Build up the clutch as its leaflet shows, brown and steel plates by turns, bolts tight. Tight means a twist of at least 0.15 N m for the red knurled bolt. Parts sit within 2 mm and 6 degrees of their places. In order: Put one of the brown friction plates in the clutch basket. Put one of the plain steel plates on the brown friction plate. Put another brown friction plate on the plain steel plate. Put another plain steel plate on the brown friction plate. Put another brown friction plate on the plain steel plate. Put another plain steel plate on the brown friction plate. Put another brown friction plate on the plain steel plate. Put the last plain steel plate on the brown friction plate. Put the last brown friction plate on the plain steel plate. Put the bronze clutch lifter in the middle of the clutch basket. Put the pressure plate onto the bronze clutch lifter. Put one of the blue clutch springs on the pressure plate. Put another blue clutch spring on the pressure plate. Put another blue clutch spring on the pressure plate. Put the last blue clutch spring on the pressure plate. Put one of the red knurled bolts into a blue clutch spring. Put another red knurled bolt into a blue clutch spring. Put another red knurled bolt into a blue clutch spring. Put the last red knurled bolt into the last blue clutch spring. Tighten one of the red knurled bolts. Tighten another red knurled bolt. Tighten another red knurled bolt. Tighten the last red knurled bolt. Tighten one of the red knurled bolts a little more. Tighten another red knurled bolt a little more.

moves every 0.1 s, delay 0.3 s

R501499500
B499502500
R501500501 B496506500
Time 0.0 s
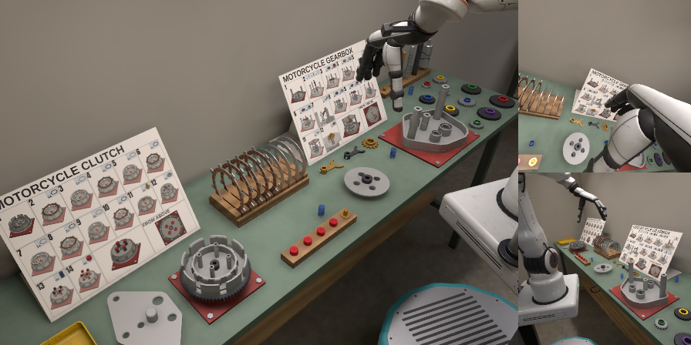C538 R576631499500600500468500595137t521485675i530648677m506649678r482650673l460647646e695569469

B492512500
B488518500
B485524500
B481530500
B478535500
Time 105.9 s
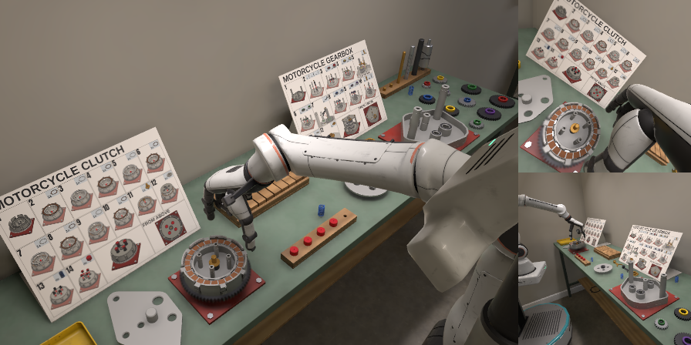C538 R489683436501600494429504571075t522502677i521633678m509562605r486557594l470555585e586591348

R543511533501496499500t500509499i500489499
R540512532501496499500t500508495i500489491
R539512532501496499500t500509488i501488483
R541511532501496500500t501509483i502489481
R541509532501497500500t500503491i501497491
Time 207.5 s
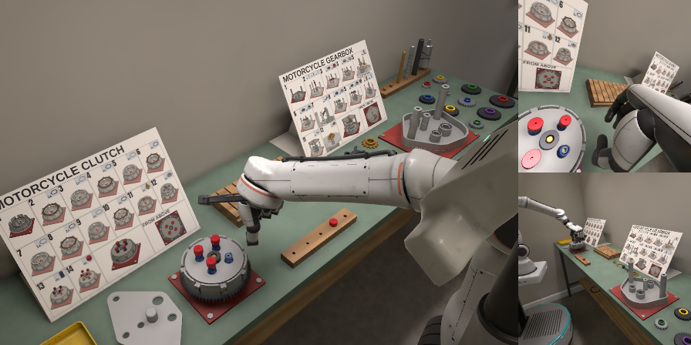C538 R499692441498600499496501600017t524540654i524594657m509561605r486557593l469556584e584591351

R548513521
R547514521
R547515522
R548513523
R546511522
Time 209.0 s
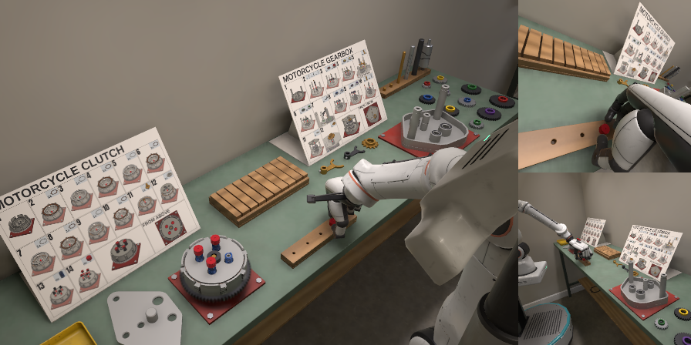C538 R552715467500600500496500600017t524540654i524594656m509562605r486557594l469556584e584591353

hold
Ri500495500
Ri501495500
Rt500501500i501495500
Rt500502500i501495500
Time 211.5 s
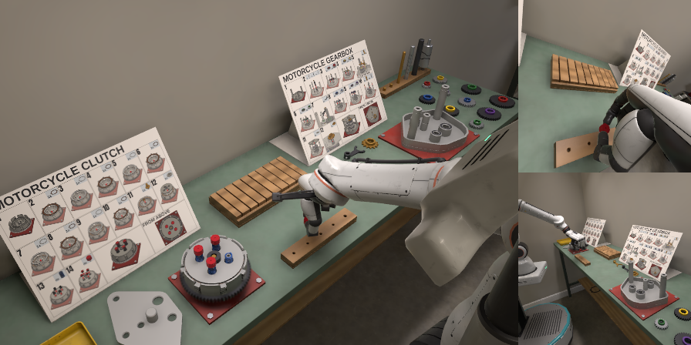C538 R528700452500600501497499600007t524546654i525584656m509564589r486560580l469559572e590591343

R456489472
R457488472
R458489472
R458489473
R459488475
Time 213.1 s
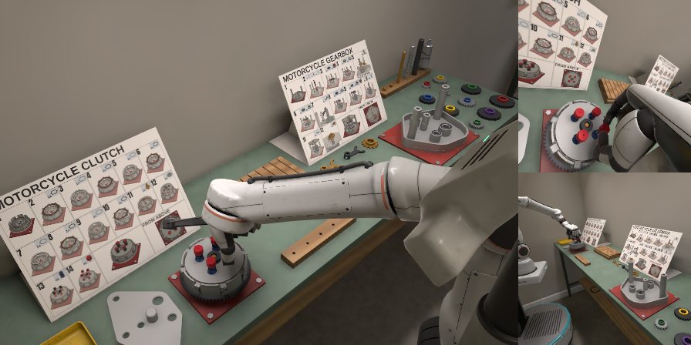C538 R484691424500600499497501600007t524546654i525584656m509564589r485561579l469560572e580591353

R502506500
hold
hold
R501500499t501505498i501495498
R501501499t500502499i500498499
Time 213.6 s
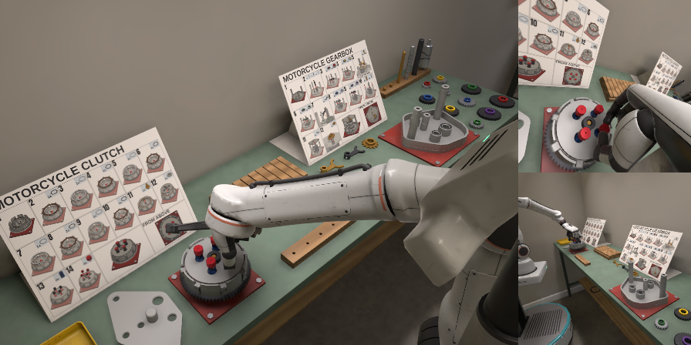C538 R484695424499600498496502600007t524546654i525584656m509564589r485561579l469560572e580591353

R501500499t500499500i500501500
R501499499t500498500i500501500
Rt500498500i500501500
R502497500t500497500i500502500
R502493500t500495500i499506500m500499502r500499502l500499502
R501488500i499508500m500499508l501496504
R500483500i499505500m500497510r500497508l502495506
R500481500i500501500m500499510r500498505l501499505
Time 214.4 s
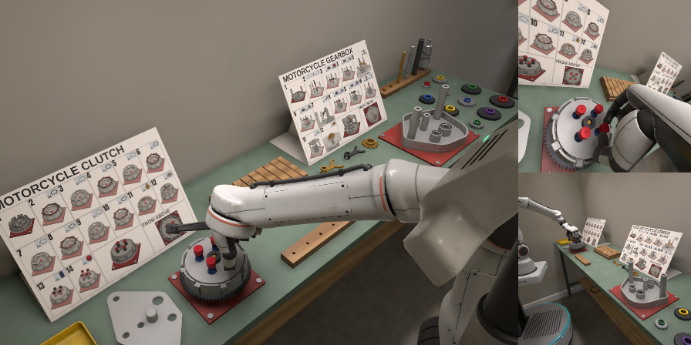C538 R484694423499600498497502600013t524542654i525589656m509564590r485561580l468560572e580591353

R501487500m500500507r501496506l501500504
R501495500m500501505r501498505l501500502
Rl500500502
Rr500500503l500500502
Rr499501502l500500503
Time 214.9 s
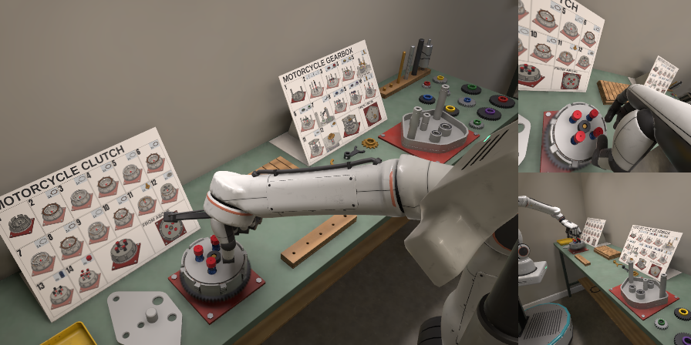C538 R484687423499600499496501600017t524539654i524593656m509562604r487556589l470556580e582591352

Rr499501502
Rt500500501i500500501l500500502
Rt500497506i498506508
Rt500482518i496522519
R501499500t501467521i496541519
Rt501459514i500539510r500500501
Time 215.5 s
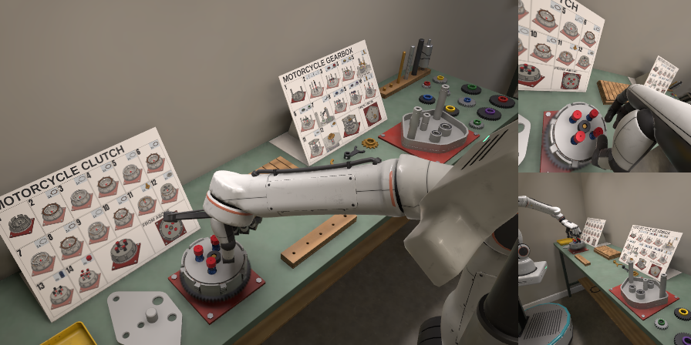C538 R484687423499600498496501600019t524539656i524596660m509562605r486557593l469556584e582591352

Rt498465502i502528499l501500501
Rt497480498
Rt497491498i500504499
hold
hold
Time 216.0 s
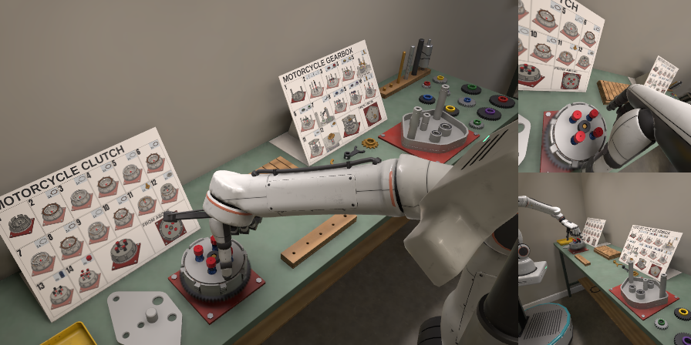C538 R484687423499600498496501600093t523489676i522645677m509562605r486557594l470556585e582591352

R501500499501501500500t500503501i500497501
R501502498501502500500t500508502i500491502
R500503498500502500500t500511501i500486501
R500503498500502500500t500512500i500486500
R500503498500502500500t500510500i500489500
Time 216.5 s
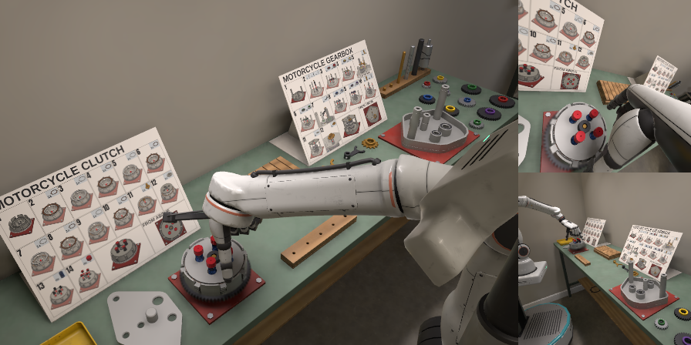C538 R484688423499600499498501600094t521488676i522643678m509562605r486557594l470556585e582591352

R500503498500502500500t500511500i500488500
R501503499500502500500t500512500i500487500
R502503499501502500500t500510500i500488500
R501502498501502500500t500510500i500488500
R500502498500502500500t500510500i500488500
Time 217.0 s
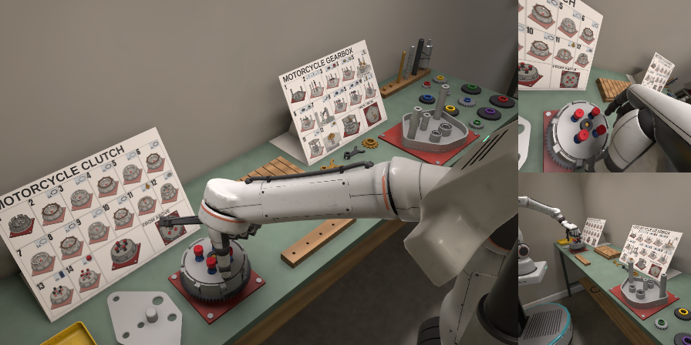C538 R484690422499600499502501600063t522508677i522620678m509562605r486557594l470556585e580591353

R500501498t500510500i500495500
R499501498500501500500t500510500i500496500
R490499494t500499500
R482499489t500502499i500492499m500500498r500501498l500500498
R490499486t500504500i500499500m500500501r500500499l501500500
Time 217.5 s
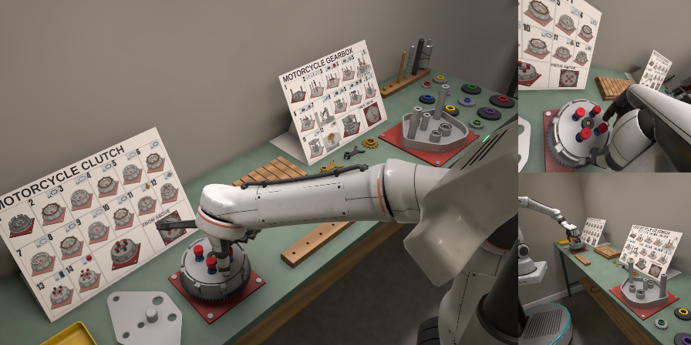C538 R483691421499600500505500600040t521523677i522607678m509562605r486557594l470556585e579591353

R504499487t500505500i500498500m500500501
R514499494t500509499i500495499m500500498r500500497l500500498
R517500500t500501500i499500500m500500501r500500501l500500501
R520500495m500500501r500500501l500500501
R522501489i497499500
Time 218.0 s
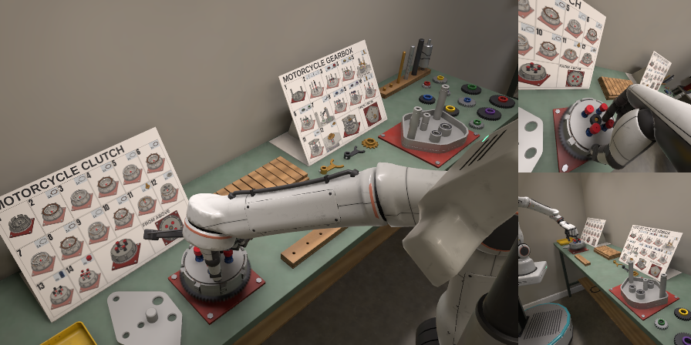C538 R479690416499600501505499600035t522528677i523605678m509562605r486557593l470556584e577591353

R522501494i497490499
R515501506499502499500i499483498
R498500516i500487498
R481500518i500498500
R473499508i500502501
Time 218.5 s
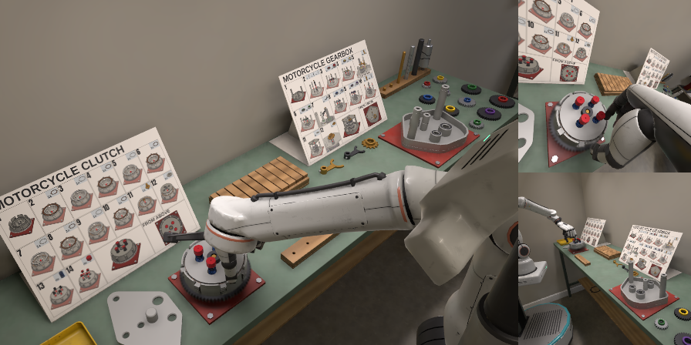C538 R488691415499600501505499600035t522528677i521607678m509562605r486557594l470556585e585591351

R476499494i501502501
R491499487
R506499487
R515499494
R518500500
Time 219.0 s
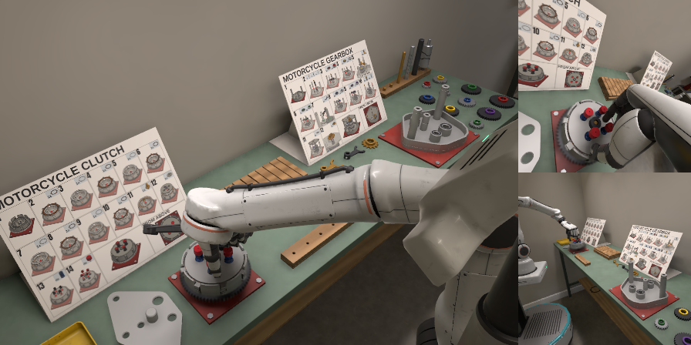C538 R478691417500600500506500600034t522528677i522604678m509562605r486557594l470556585e575591354

R520500496i498496499
R520500489i498492499
R519500494i498486498
R514499505i499482498
R498500516i500489499
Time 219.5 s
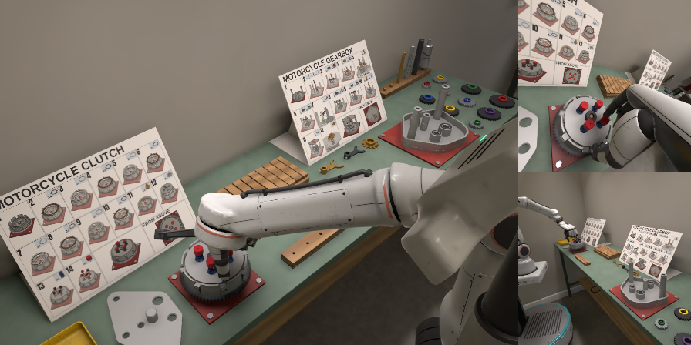C538 R486691415499600500505500600040t522528677i521617679m509562605r486557594l470556585e583591352

R483501519i500500501
R474501508i501504501
R475500494i501504500
R489500487i500502500
R505501487
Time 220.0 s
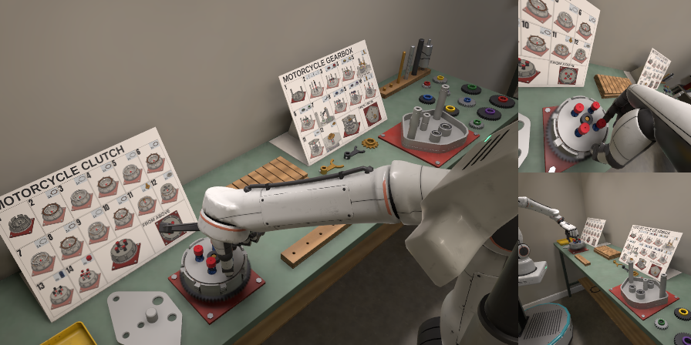C538 R484691420500600499505501600033t522528677i521602678m509562605r486557594l470556585e580591352

R514499495
R518498502
R521498498i498495499
R520498490i498491499
R517499495i499487499
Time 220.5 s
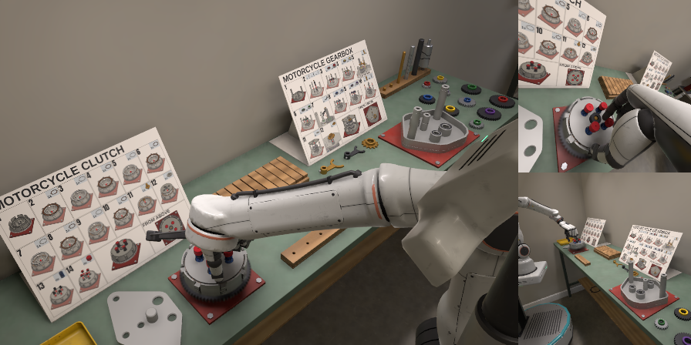C538 R482691416499600500504500600038t522528677i523612679m509562605r486557594l470556585e579591353

R513500507i500485499
R498500516i500491499
R481500517i500501500
R473500507i500504500
R476500494
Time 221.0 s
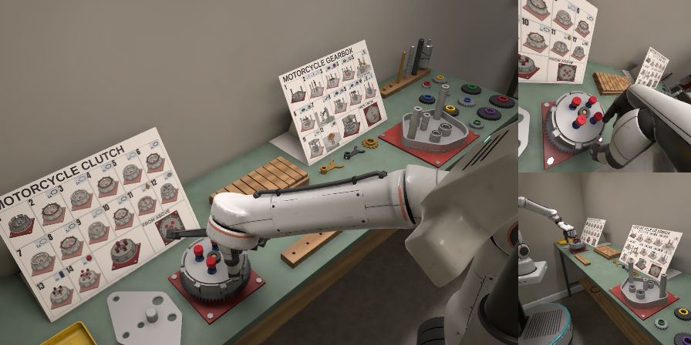C538 R488691418499600500505500600032t522528677i521600678m509562605r486557594l470556585e583591351

R490499486i500502500
R504500486
R513499494
R518500500
R521500496i498496500
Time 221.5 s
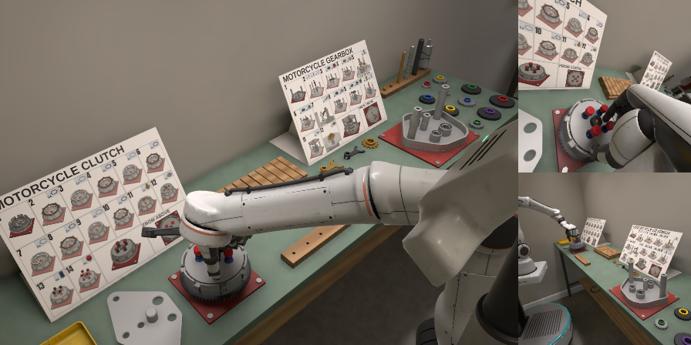C538 R479691416500600500505500600035t522528677i522607678m509562605r486557594l470556585e576591354

R522500489
R518500494i498486499
R513500506i500483499
R497500517i501490499
R484501520i501500500
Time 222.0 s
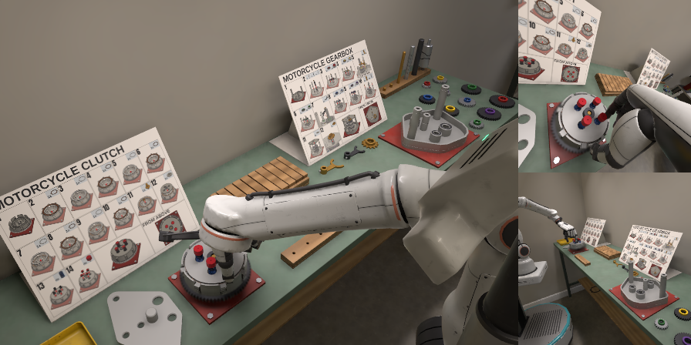C538 R488691414499600500505500600036t522528677i520609678m509562605r486557594l470556585e584591351

R486501513i501504500
R495500505
hold
hold
R490499495
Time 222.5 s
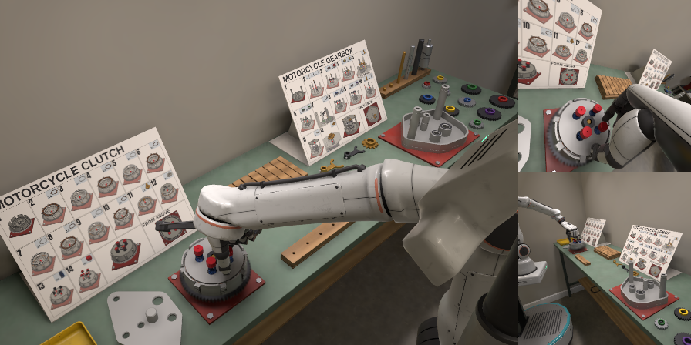C538 R483691421500600499505501600034t522528677i522604678m509562605r486557594l470556585e578591353

R482499490
R491499486
R506499487
R514499494
R517500500
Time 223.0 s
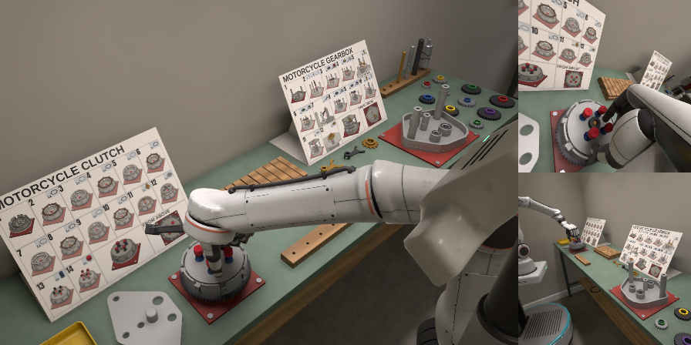C538 R479691417500600500506500600034t522528677i522604678m509562605r486557594l470556585e575591354

R518500495i498494500
R517499488i498490499
R516499494i499486499
R512499507i500482498
R497499517i501488499
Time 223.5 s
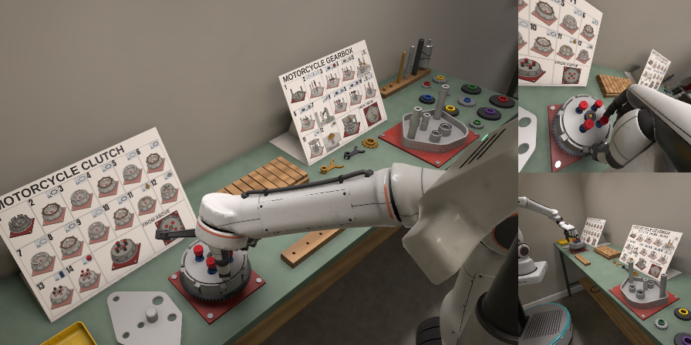C538 R485691415499600500505500600040t522528677i521616679m509562605r486557594l470556585e581591352

R482500519i501500500
R475501507i500504501
R476500493i500504500
R490499486
R505499486
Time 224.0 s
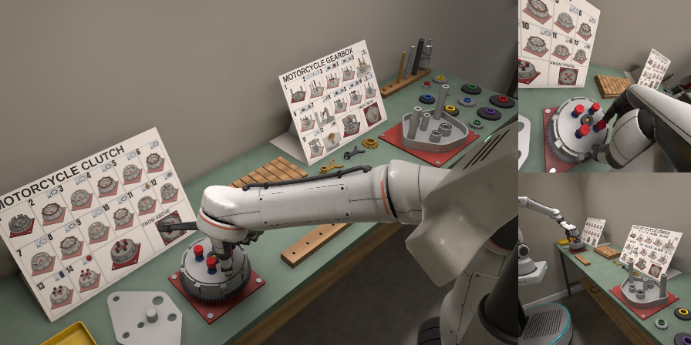C538 R482691420500600499505501600033t522528677i522602678m509562605r486557594l470556585e577591354

R514498493
R517499500
R519499495i498494500
R519499488i498490499
R518500495i498484499
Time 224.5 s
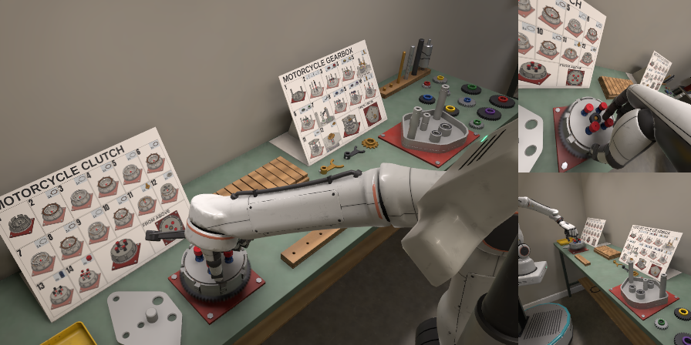C538 R481690416499600500504500600038t522528677i523612679m509562605r486557594l470556585e579591353

R513501508i500479498
R497501518i501486499
R482501519i501499500
R476500508i501504501
R478499494i501504500
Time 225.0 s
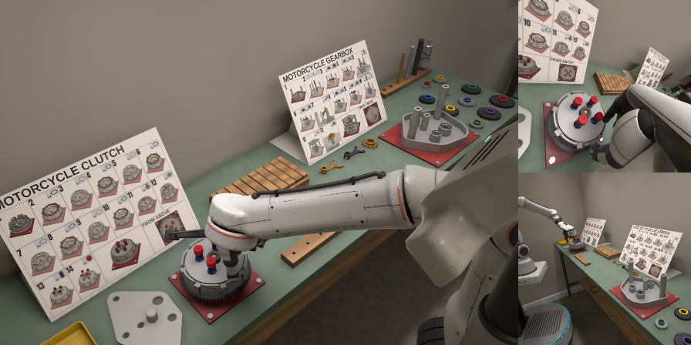C538 R487691418499600500505500600032t522528677i521599677m509562605r486557594l470556585e583591352

R491498487
R506499487
R514498494
R518499500
R520500495i498495500
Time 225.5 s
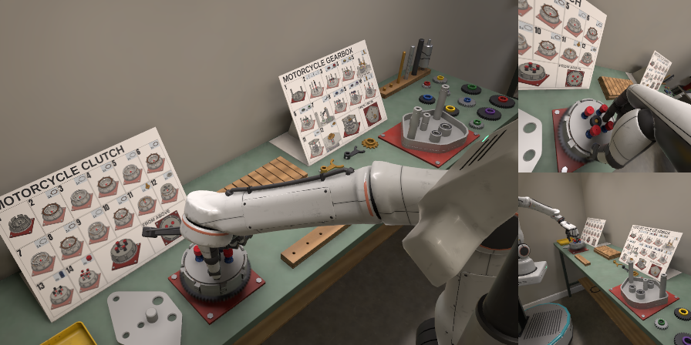C538 R479691416500600500505500600035t522528677i522607678m509562605r486557594l470556585e577591353

R519500488i498491499
R517500494i498486499
R513500507i500483499
R498499517
R481499518i501501500
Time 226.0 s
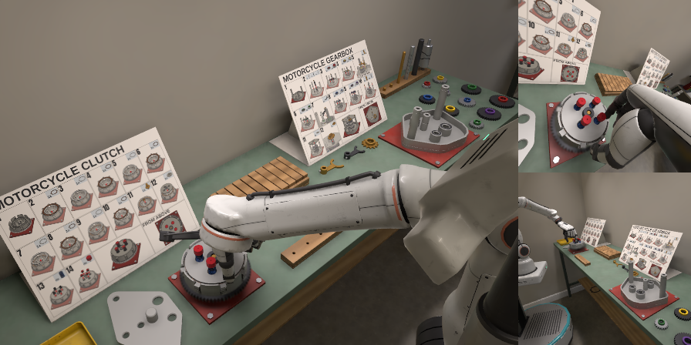C538 R488691414499600500505500600036t522528677i521608678m509562605r486557594l470556585e585591351

R473501507i501504500
R476501494i501504500
R490500486i500502500
R505499486
R513498495
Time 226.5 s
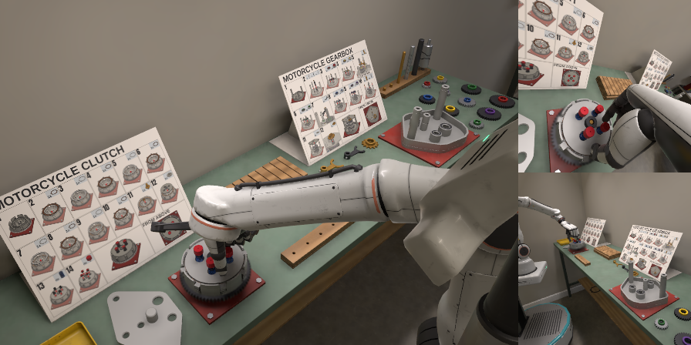C538 R480691419500600499505501600034t522528677i522603678m509562605r486557594l470556585e577591354

R517499501
R520499496i498495500
R521500489i498492499
R519500494i498485499
R514501506i499481498
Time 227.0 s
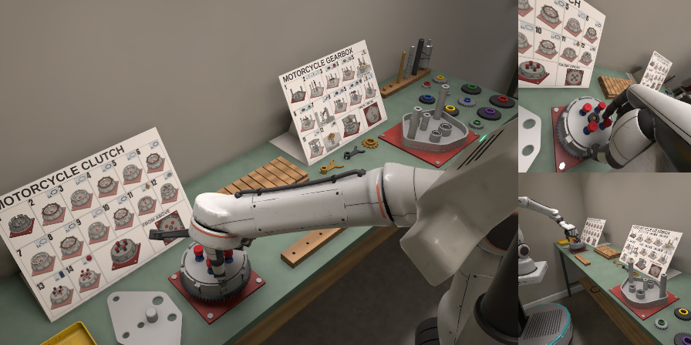C538 R483690416499600500504500600040t522528677i523616679m509562605r486557594l470556585e581591352

R498501518i500487498
R482501521i499500500
R473501509i500504501
R475500494i501505501
R491499486
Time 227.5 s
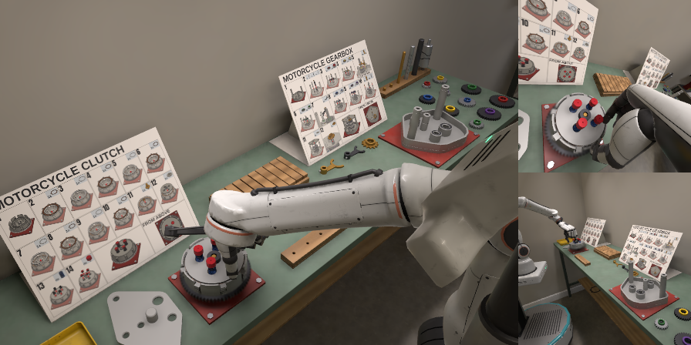C538 R485691420500600500505500600032t522528677i521600677m509562605r486557594l470556585e580591353

R505498486
R513498494
R517500501
R519501496i498495499
R520501488i498491499
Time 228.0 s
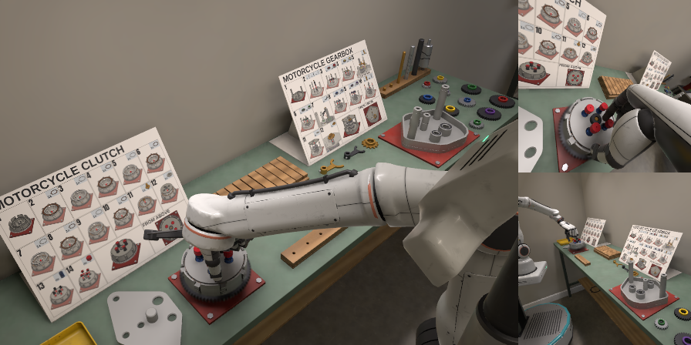C538 R480691416499600500505500600036t522528677i524609679m509562605r486557594l470556585e578591353

R518500495i498486499
R514499508i500483499
R497498517i501489499
R483498519i501500500
R484499513i500504500
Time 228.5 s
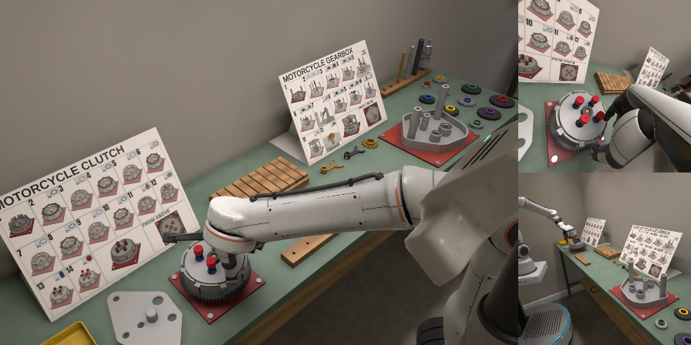C538 R489691416499600500505500600033t522528677i521602678m509562605r486557594l470556585e585591351

Ri500504500
hold
hold
R491499493
R482500487
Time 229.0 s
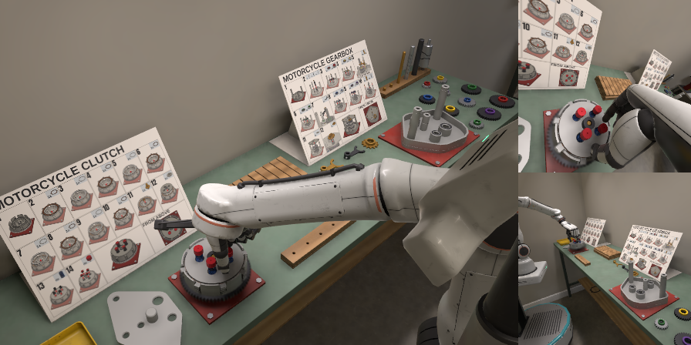C538 R483691421500600500505500600034t522528677i522604678m509562605r486557594l470556585e578591353

R489500484
R504500487
R515499495
R519500501
R521500496i498497500
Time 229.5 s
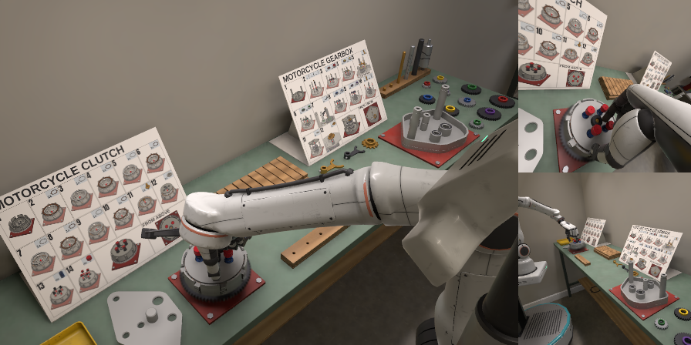C538 R479691416500600501505500600035t522528677i522606678m509562605r486557594l470556585e576591353

R522500489i496494499
R520500494i498486499
R515500506i499481499
R498500517i500488499
R482500520i500499500
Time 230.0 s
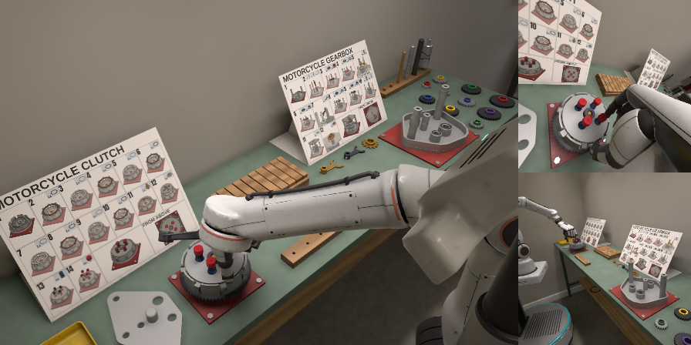C538 R487691414499600500505500600039t522528677i520615678m509562605r486557594l470556585e583591352

R474500508i501504500
R476499494i501505500
R490500486i500503500
R504501486
R513500494
